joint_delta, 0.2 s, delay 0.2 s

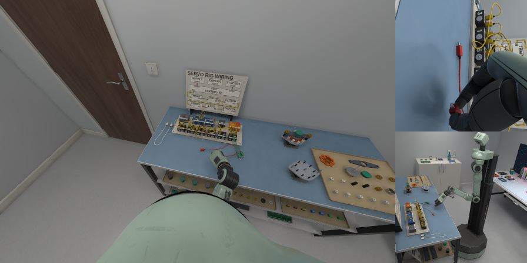R joints 38 -13 129 26 -69 -83, 474 -208 43, 37 -53 -76, 84 54 3, 1, tips 19 42 148, 21 71 150, 8 54 76, -14 51 67. Torso joints 621. Base. Head -8 50. Camera 106 -10 777, 64 -9 -76, -13 -99 0

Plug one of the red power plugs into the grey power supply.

R673576430704309257499t503518494i503482493m500500500r500500500 E501500
